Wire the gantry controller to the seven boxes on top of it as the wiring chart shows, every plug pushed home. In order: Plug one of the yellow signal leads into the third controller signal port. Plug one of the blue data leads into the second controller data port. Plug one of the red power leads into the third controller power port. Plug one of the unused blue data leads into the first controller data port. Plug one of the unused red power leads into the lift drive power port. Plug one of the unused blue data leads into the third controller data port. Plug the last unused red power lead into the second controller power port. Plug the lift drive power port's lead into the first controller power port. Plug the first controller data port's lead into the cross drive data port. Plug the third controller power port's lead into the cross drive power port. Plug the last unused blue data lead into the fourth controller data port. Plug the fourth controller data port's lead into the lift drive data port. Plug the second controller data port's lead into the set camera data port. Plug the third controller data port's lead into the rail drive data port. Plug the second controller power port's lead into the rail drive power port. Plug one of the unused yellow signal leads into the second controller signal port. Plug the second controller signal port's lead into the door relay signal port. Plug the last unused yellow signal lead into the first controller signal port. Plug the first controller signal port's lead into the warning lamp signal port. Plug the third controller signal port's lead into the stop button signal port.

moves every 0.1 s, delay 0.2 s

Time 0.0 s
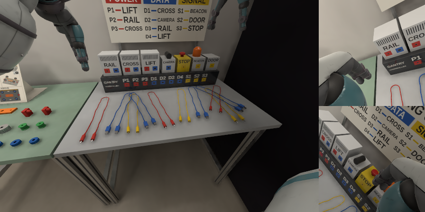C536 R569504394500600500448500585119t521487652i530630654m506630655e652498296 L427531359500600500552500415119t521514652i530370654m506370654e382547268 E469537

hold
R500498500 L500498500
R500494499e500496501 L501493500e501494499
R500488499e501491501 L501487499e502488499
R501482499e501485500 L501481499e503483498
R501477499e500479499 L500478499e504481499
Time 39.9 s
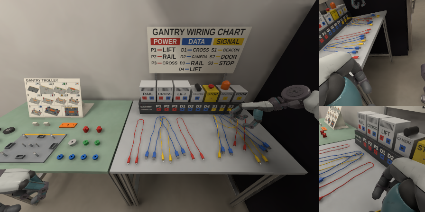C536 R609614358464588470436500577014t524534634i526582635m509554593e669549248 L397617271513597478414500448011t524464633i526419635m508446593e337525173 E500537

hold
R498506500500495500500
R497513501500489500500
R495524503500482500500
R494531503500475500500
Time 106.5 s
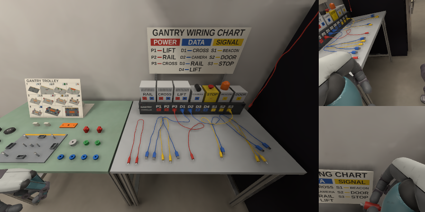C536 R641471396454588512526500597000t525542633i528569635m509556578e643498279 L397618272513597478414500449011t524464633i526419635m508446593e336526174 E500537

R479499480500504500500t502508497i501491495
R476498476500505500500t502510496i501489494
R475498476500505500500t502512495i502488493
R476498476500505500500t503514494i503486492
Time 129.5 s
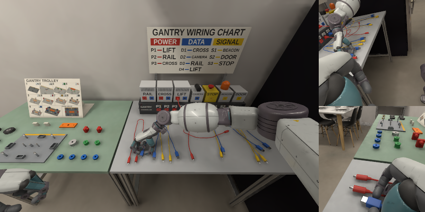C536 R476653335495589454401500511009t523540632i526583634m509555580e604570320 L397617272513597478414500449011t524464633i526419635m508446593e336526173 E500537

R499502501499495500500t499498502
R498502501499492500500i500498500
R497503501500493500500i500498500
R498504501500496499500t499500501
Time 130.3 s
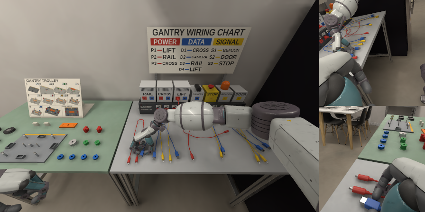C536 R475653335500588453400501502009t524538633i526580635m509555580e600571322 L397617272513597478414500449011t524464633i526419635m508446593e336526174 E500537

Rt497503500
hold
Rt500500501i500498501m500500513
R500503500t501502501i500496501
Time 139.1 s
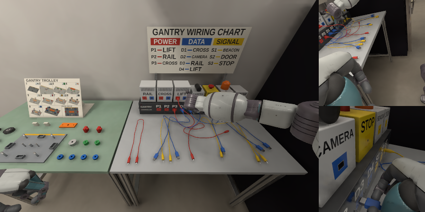C536 R575642414499589545600497507003t525542633i527575635m509556579e624563310 L397617271513597478414500449011t524464633i526419635m508446593e336526173 E500537

Rt501510495i502489495
Rt501512494i502488494
Rt502514493i503486493
Rt502516492i503483491
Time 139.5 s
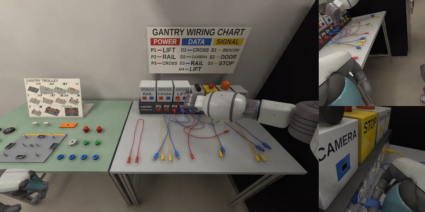C536 R575642416500589545600497506003t524543633i527575635m509556579e623563311 L397617271513597478414500449011t524464633i526419635m508446593e336526173 E500537

R498500503t502517491
R498500505
R497500507
R497500507
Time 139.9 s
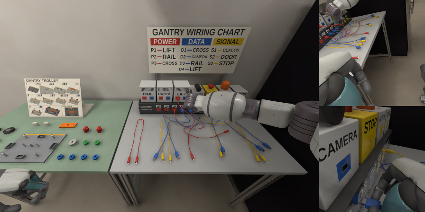C536 R575642416500589545600497506003t524543632i526575635m509556579e622563311 L397617271513597478414500449011t524464633i526419635m508446593e336526173 E500537

R497500508
R497500509
R498500510
R498500510
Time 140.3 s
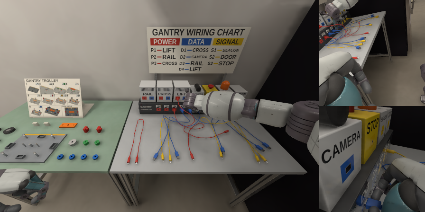C536 R575642418500589545600497506002t523543632i526575636m509556579e621564312 L397617272513597478414500449011t524464633i526419635m508446593e336526174 E500537

R498500511500499500500
R498500511
R498500510
hold
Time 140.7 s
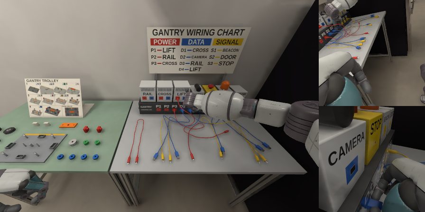C536 R575642420499589545600498506003t521543632i526576636m509556579e620564313 L397617272513597478414500449011t524464633i526419635m508446593e336526174 E500537

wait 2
R498501507t503509497i502490496
R498501506t499500500i500499500
Rt500499500i500501500
hold
Rt501498500i500501500
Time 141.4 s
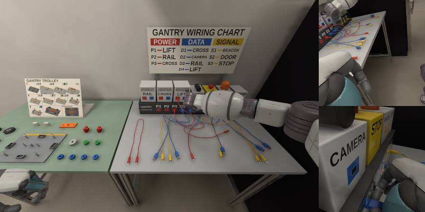C536 R575642420499589545600498506003t520543632i526576636m509556579e620564312 L397617272513597478414500449011t524464633i526419635m508446593e336526174 E500537

Rt501497500i500501500
Rt500494501i499504501
Rt501493501i499505501
Rt501492501i499506501
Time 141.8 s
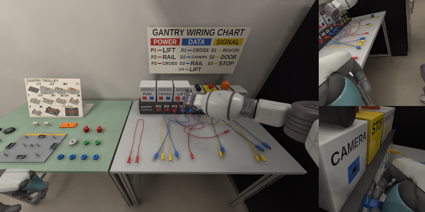C536 R575642420499589545600498507004t520542631i526577635m509556579e620564312 L397617272513597478414500449011t524464633i526419635m508446593e336526174 E500537

Ri499506501
Rt502492502
Ri499506502
R498500505t502493502
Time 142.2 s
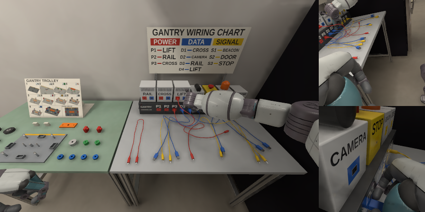C536 R575642420499589545600498507008t519540631i526579634m509556579e620564312 L397617272513597478414500449011t524464633i526419635m508446593e336526174 E500537

R498497503t502493502i499506503
R497493500t502493502
R497488490t502493502
R497486478t505493502i500499500m500498514e513491492
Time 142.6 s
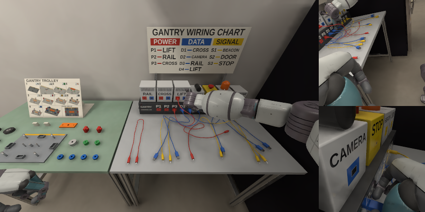C536 R575641419499589545600498507012t520538631i525583636m509556579e621563311 L397617271513597478414500449011t524464633i526419635m508446593e336526173 E500537

R497489467499499500500t503498500i500496498e519491487
R495489461500495500500t503507498i502491496m500499509e523492483
R485487460500486500500t500501500i500498499m500501504e528490478
R476482462501477501500t500501500e530487475
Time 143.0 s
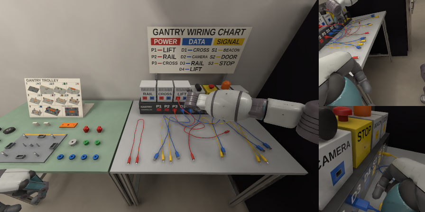C536 R573636407497589545599498510014t524533633i526581635m509554591e629560306 L397617271513597478414500449011t524464633i526419635m508446593e337526173 E500537

R469479467501471501500t500503499i500496499m500500499e529487474
R467480471501468501500t500499501i500501501m500500501e528487473
R466483474501466502500t500501500i500499500e526488473
R466486475501466503500t500499501i500503501e523491474
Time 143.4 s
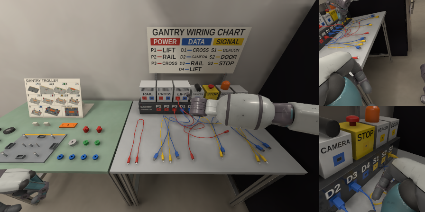C536 R561628393480588543589497546009t525537632i526577634m509554591e640555296 L397617272513597478414500449011t524464633i526419635m508446593e336526173 E500537

R467489477501467503500i500502500e522492475
R468491478501467503500e519492477
R468492479501466503500e515493480
R467492480501466503500e512492484
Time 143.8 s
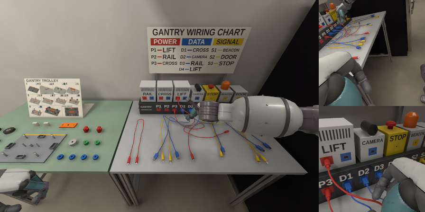C536 R548623384463587532562498578012t524536633i526581635m509554593e647552289 L397617271513597478414500449011t524464633i526419635m508446593e336526173 E500537

R467494480500466504500e508491489
R468497480499467504500e504489495
R470500481499467503500e499485502
R471502481499467503500e495479508
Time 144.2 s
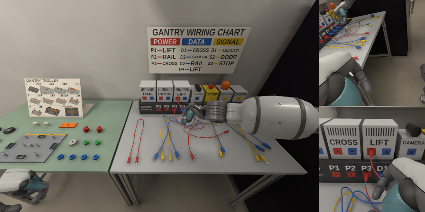C536 R534621374450586510519499598012t524536633i526581635m509554593e651549284 L397617272513597478414500449011t524464633i526419635m508446593e336526173 E500537

R474501485500472503500e489476514
R477501488500477503500e486475517
R479501489499480502500e484479518
R480501490499481502500e486493516
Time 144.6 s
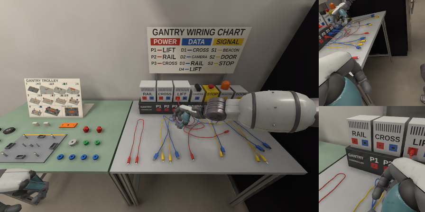C536 R521622365448584486473500596012t525536633i526581635m509554593e647539289 L397617271513597478414500449011t524464633i526419635m508446593e336526173 E500537

R480501491499481502500e491512512
R481503490499481501500e493529510
R479501489499480502500
R473502486498475502500
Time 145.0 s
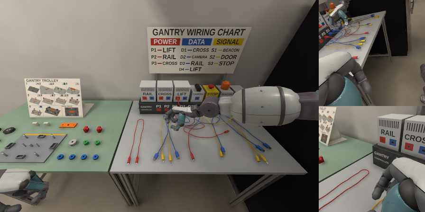C536 R514622361452583473451500587012t525536633i526581635m509554593e644538293 L397617271513597478414500449011t524464633i526419635m508446593e337526173 E500537

R465504483498470502500
R461505481498468502500
R460507480498467502500e457527534
R462509480497467501500
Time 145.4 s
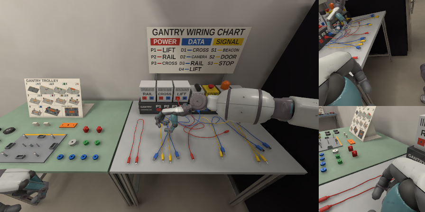C536 R500624352467582453419500558012t524536633i526581635m509554593e633556303 L397617271513597478414500449011t524464633i526419635m508446593e336526173 E500537

R466512481498468501500
R474519479498471500500e452521526
R483522479499475500500e460516520
R492517485499483500500
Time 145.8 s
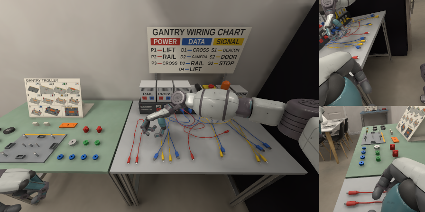C536 R488628344487580441402500521012t524536633i526581635m509554593e618563314 L397617271513597478414500449011t524464633i526419635m508446593e336526173 E500537

R499512490500491500500
R501504496
R501502499500499499500
R500501500
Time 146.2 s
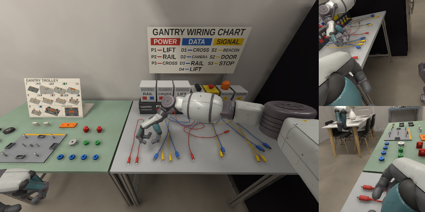C536 R486634338500580440400500499012t524536633i526581635m509554593e606569319 L397617271513597478414500449011t524464633i526419635m508446593e336526173 E500537

hold
hold
hold
B500503500
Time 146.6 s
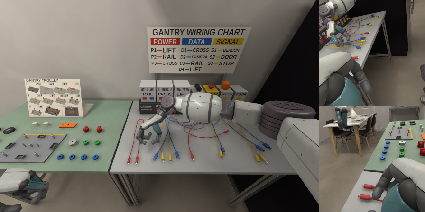C536 R486634338501580439400501499012t524536633i526581635m509554593e606569319 L397617271513597478414500449011t524464633i526419635m508446593e337526173 E500537

B500509500
B500518500
B500525500
B500529500
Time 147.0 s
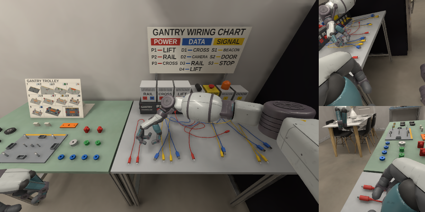C536 R485634338501580439400500499012t524536633i526581635m509554593e604569319 L397617271513597478414500449011t524464633i526419635m508446593e335526173 E500537

B500529500
B500525500
B500518500
B500509500
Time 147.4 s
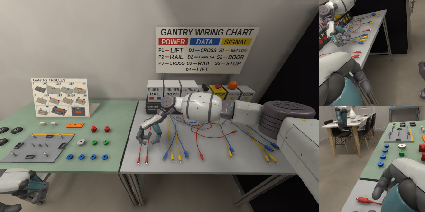C536 R486634338501580439400501499012t524536633i526581635m509554593e608569319 L397618271513597478414500449011t524464633i526419635m508446593e339526173 E500537

hold
hold
hold
hold
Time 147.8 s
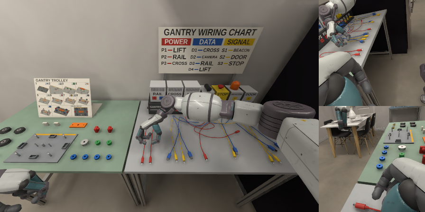C536 R486634338501580439400501499012t524536633i526581635m509554593e606569319 L397617271513597478414500449011t524464633i526419635m508446593e337526173 E500537

hold
hold
hold
hold
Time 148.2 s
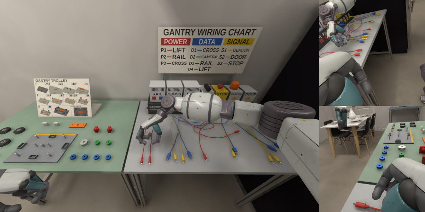C536 R486634338501580439400501499012t524536633i526581635m509554593e606569319 L397617271513597478414500449011t524464633i526419635m508446593e337526173 E500537

R501503496
R501508492
R502514485
R502518480
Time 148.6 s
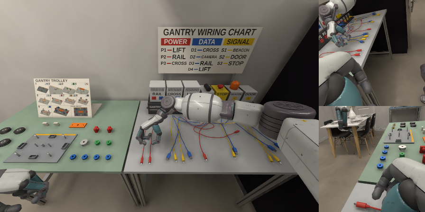C536 R486636337501580439400501499012t524536633i526581635m509554593e606570319 L397617271513597478414500449011t524464633i526419635m508446593e336526173 E500537

R503522478500501501500e510509492
R504523480
R503522486
R503521491
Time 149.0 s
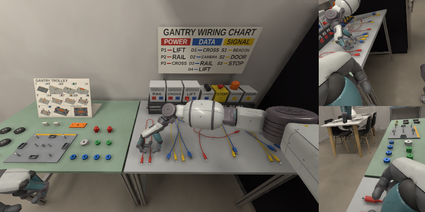C536 R487644329500580439400500500012t524536633i526581635m509554593e610574316 L397617272513597478414500449011t524464633i526419635m508446593e336526173 E500537

R506515496
R510508499
R511506500
R509508500
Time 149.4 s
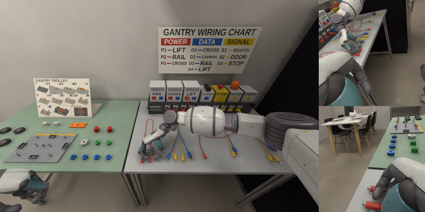C536 R489651326500580439400500500012t524536633i526581635m509554593e611577314 L397617271513597478414500449011t524464633i526419635m508446593e336526173 E500537

R505507500
R501505500e500498501
Re499497502
Rt499500501
